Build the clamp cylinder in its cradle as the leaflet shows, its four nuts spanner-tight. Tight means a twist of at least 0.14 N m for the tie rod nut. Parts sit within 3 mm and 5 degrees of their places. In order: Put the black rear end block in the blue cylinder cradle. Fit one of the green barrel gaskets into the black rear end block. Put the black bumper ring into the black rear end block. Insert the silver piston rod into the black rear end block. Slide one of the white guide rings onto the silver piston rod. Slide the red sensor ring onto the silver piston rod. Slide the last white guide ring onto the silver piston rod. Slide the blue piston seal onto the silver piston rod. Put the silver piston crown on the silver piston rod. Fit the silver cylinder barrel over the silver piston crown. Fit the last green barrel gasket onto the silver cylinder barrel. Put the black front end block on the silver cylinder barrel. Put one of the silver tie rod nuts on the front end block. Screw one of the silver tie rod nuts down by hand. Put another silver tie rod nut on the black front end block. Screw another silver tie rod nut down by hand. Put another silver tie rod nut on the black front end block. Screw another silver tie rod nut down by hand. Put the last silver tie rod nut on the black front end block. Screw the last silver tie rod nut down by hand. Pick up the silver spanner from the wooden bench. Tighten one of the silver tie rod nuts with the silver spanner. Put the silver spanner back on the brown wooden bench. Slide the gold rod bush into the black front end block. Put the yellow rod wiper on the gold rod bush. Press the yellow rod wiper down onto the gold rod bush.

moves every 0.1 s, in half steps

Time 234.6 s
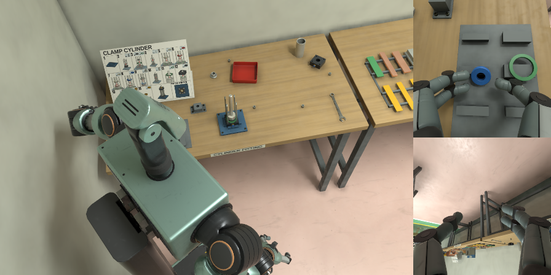C556 R531842346532585541419502559070t500456645i512543647m488543647e453767276 L409858497551585510513504401040t500529630i512472631m488472631e365752437

hold
hold
hold
L502500499
L502502499500502500500
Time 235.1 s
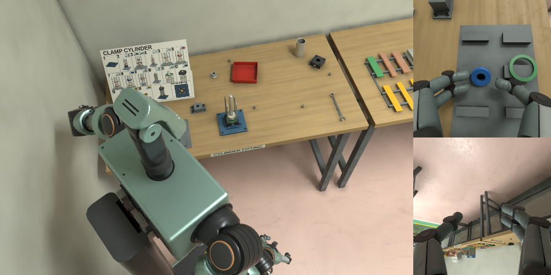C556 R531842346532585541419502559070t500456645i512543647m488543647e453767276 L409858497551585510513504401040t500529630i512472631m488472631e366752437

L504504501498502501500
L504506501
L507508502497502503500
L506508500
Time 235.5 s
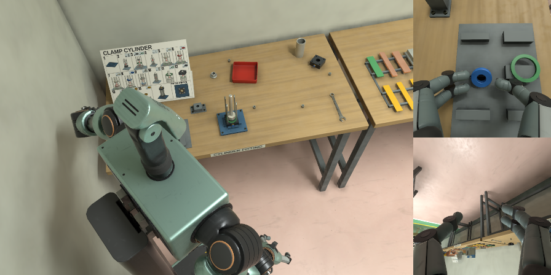C556 R531842346532585541419502559070t500456645i512543647m488543647e453767276 L410860498550586508512502401040t500529630i512472631m488472631e368754438

L507506502
L504504501498500501500
L504502499
L503502497498502501500
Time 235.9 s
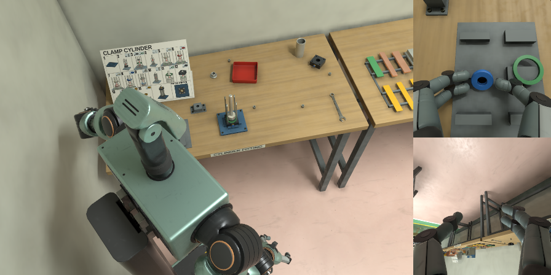C556 R531842346532585541419502559070t500456645i512543647m488543647e453767276 L411862498550586507511501401040t500529630i512472631m488472631e370756438

hold
hold
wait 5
Lt500497500i500501500m500501500
L500496500t500495499i500503499m500503499
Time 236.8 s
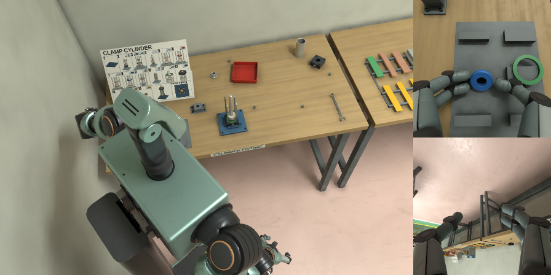C556 R531842346532585541419502559070t500456645i512543647m488543647e453767276 L411862498550587506510501401038t500528630i512473631m488472631e371757438

Lt500498500i500501500m500501500
Lt500497499i500502499m500502499
Lt500499500i500503500m500503500
Lt500497500i500505500m500505500
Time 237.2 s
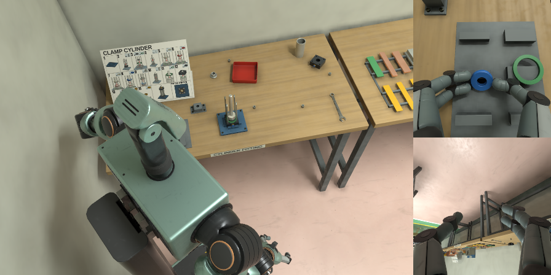C556 R531842346532585541419502559070t500456645i512543647m488543647e453767276 L411862498550587506510501401033t500525629i512475630m488475630e370757438

hold
Lt500497500i500505500m500504500
Lt500501500i500500501m500501500
Lt500499498i500501499m500501499
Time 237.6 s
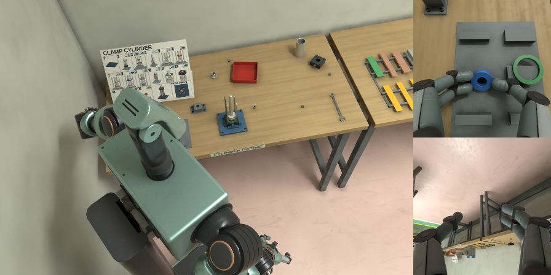C556 R531842346532585541419502559070t500456645i512543647m488543647e453767276 L411862498550587506510501401030t500525630i512478631m488477631e370757438

Lt500498498i500502499m500502499
hold
Lt500496499i500503499m500503499
hold
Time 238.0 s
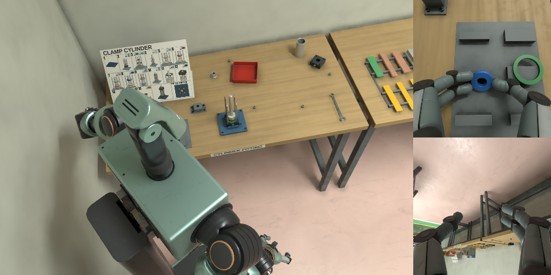C556 R531842346532585541419502559070t500456645i512543647m488543647e453767276 L411862498550587506510501401030t500525629i512478631m488477630e370757438

hold
L497492499
L496484499
L497474499501498502500
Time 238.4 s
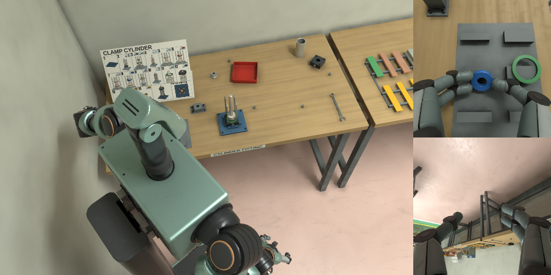C556 R531842346532585541419502559070t500456645i512543647m488543647e453767276 L410860498550587506511501401030t500525629i512478631m488477630e369755438

L504468499499498504500
L519464500498500507500
L534462501498500511500
L549458500497498516500
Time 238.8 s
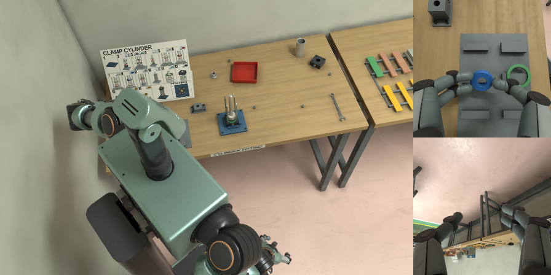C556 R531842346532585541419502559070t500456645i512543647m488543647e454767276 L415852498544590505512500401030t500525629i512478631m488477630e365748441

L555456500496498518500
L561452500495498521500
L562452502495498521500
L563452505496498518500
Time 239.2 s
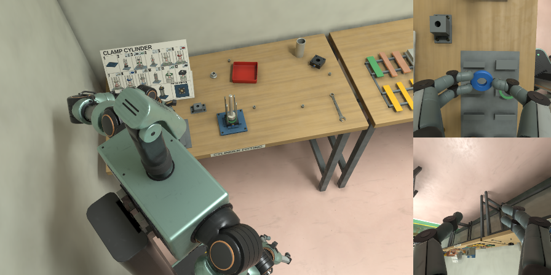C556 R531842346532585541419502559070t500456645i512543647m488543647e454767276 L427843499530595503513499401030t500524629i512479631m488477630e366744446

L563454505498498518500
L563450505497498516500
L560448507497498516500
L560450507498498513500
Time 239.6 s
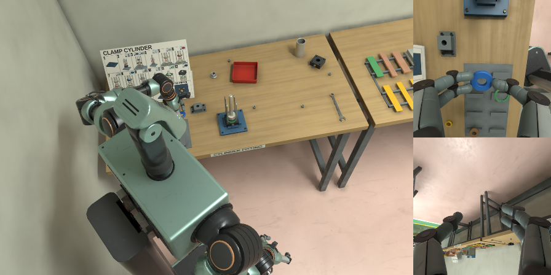C556 R531842346532585541419502559070t500456645i512543647m488543647e453767276 L440833500519598501514499401029t500524629i512479631m488477630e372749448

L561452506500498511500
L563452504499500509500
L562452502499500509500
L563452504499500509500
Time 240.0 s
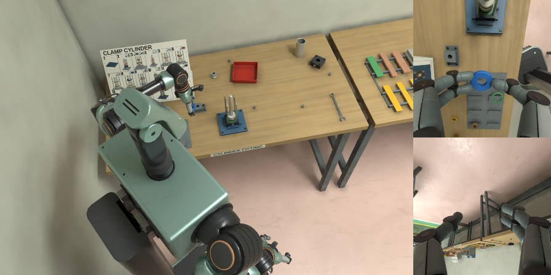C556 R531842346532585541419502559070t500456645i512543647m488543647e453767276 L452823502512599501515499401029t500524629i512479631m488477630e383758450

L560454507498498507500
L557454506498498507500
L558452503499500509500
L562452502499500509500
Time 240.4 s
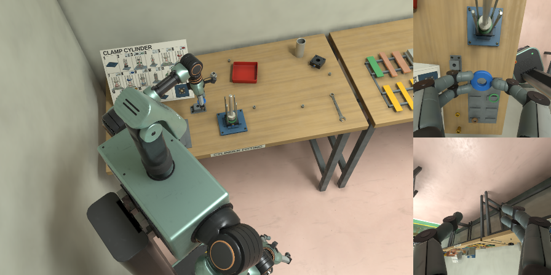C556 R531842346532585541419502559070t500456645i512543647m488543647e453767276 L465814503506600500516499401029t500524629i512479631m488477630e399765451

L564456501498500507500
L566462502498500507500
L565470505500500506500
L562480508500498506500
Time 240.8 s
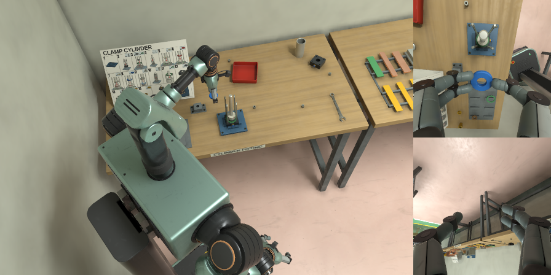C556 R531842346532585541419502559070t500456645i512543647m488543647e453767276 L479807504502600499516498401029t500524629i512479630m488477630e419767452

L558488509
L554494509501500502500
L549496506501500502500
L542496504
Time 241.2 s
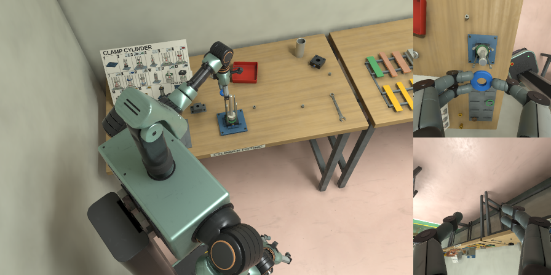C556 R531842346532585541419502559070t500456645i512543647m488543647e453766276 L490806506499600498517498401029t500524629i512479630m488477630e435766451

L535496505
L529504503
L517512500
L508514497
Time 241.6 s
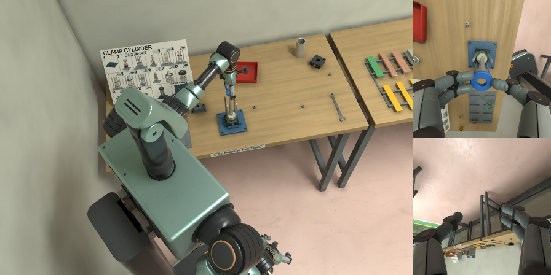C556 R531842346532585541419502559070t500456645i512543647m488543647e453766276 L495808507499600498517498401029t500524629i512479630m488477630e442764451

L501514497
hold
hold
L499498498
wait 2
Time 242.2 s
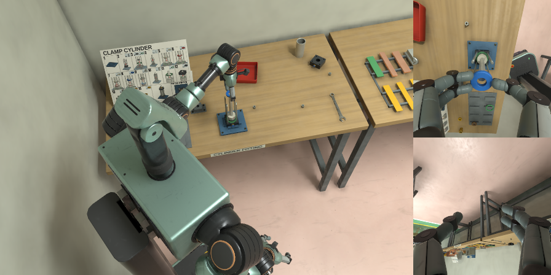C556 R531842346532585541419502559070t500456645i512543647m488543647e453766276 L495810507500600498517498401029t500524629i512479630m488477630e442764451

hold
L499498496501500502500
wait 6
L497496499
hold
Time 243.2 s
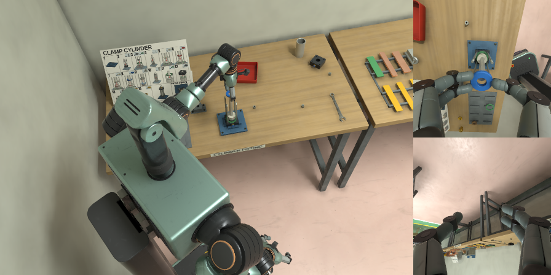C556 R531842346532585541419502559070t500456645i512543647m488543647e453766276 L495809507499600498517499401029t500524629i512479630m488477630e442764451

hold
L499498496
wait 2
L499500498
L499502498
L499502498
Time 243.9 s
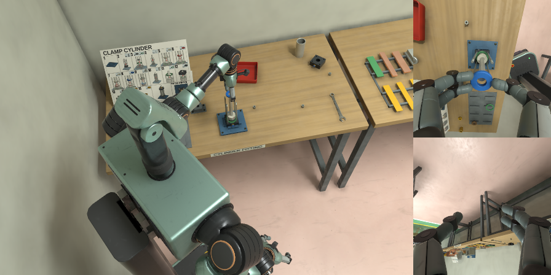C556 R531842346532585541419502559070t500456645i512543647m488543647e453766276 L495810507499600498517499401029t500524629i512479630m488477630e442764450

L499502498
L497502499
L499504498
L499504498
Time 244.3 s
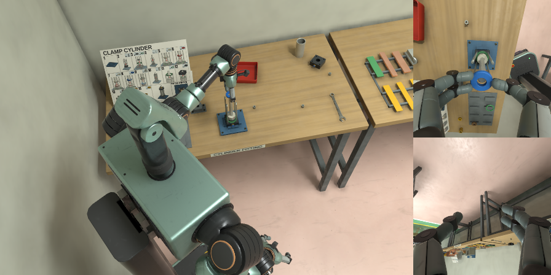C556 R531842346532585541419502559070t500456645i512543647m488543647e453766276 L495811507499600498517499401029t500524629i512479630m488477630e442764450

L499504496
L499504496
L499506496
L499508496
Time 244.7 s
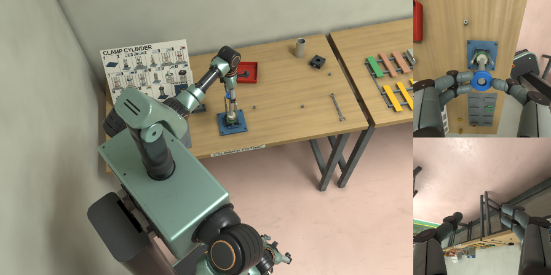C556 R531842346532585541419502559070t500456645i512543647m488543647e453766276 L495813507499600498517499401029t500524629i512479630m488477630e442765450

L499508496i500502500m500504499
L499508498
L499508498
L499506498
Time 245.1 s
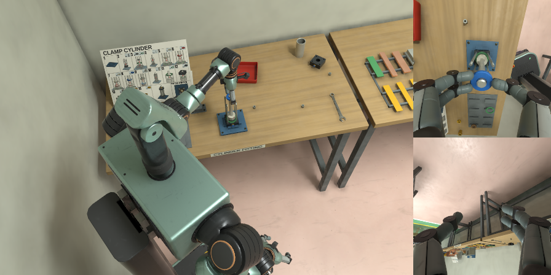C556 R531842346532585541419502559070t500456645i512543647m488543647e453766276 L495815507499600498517499401029t500524630i512479631m488477631e442765450

L497506499
L497506499
L497508499
L497508499
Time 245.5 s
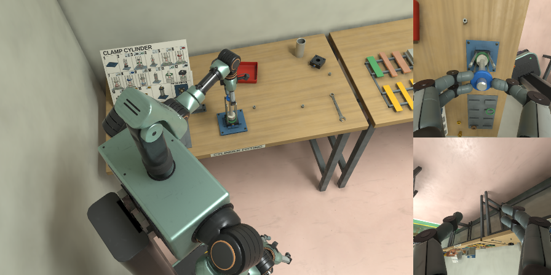C556 R531842346532585541419502559070t500456645i512543647m488543647e453766276 L495817507499600498517499401029t500524630i512479631m488477631e442765449

hold
L499500496
hold
hold
Lt500498499i500501500m500503499
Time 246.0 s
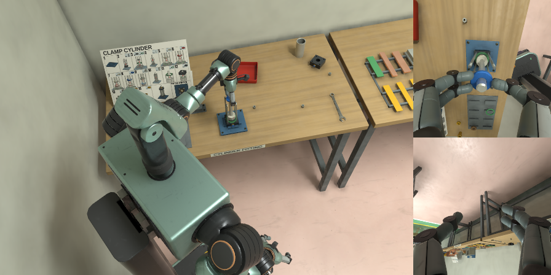C556 R531842346532585541419502559070t500456645i512543647m488543647e453766276 L495818507499600498517499401029t500524630i512479631m488477631e442765449

Lt500499500m500501500
Lt500501500i500499500m500499500
Lt500502500i500498500m500498500
Lt500504500i500496500m500496500
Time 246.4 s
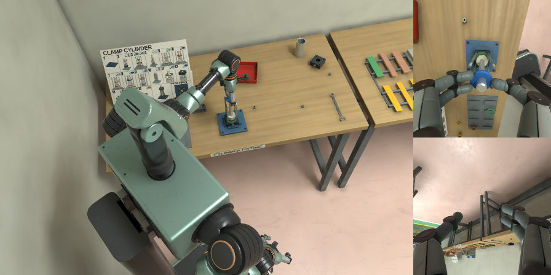C556 R531842346532585541419502559070t500456645i512543647m488543647e453766276 L495818507499600498517499401030t500524630i512479631m488477631e442765449

Lt500505500i500493500m500495500
hold
Lt500502500m500498500
Li500499499
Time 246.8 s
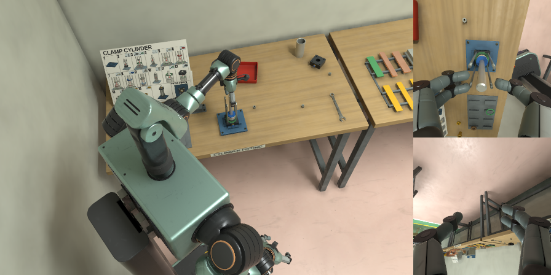C556 R531842346532585541419502559070t500456645i512543647m488543647e453766276 L495817507499600498517499401040t500529630i512472631m488472631e442765449

hold
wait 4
L497490499
L497480499
L500466500
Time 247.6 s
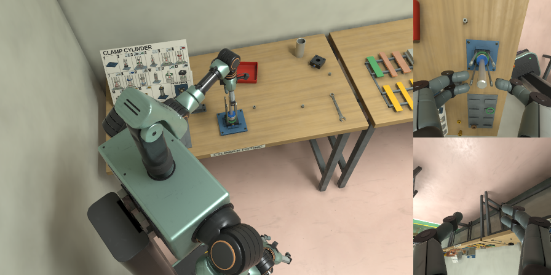C556 R531842346532585541419502559070t500456645i512543647m488543647e453766276 L495816507499600498517499401040t500529630i512472630m488472631e442765449

L502456499
L501452497499500498500
L501454497
L499464498
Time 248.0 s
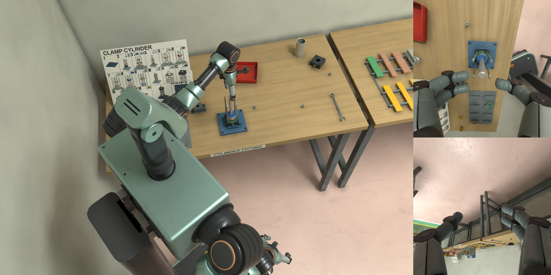C556 R531842346532585541419502559070t500456645i512543647m488543647e453766276 L495806507500600498517498401040t500529630i512472630m488472631e442764451

L499474496
L497486497
hold
hold
hold
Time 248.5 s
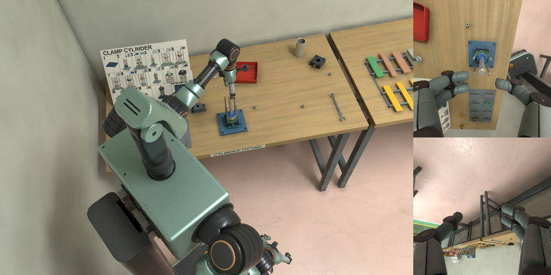C556 R531842346532585541419502559070t500456645i512543647m488543647e453766276 L495804507499600498517498401040t500529630i512472630m488472631e442763452

B503503497
B510511487
B520522473
B530532460
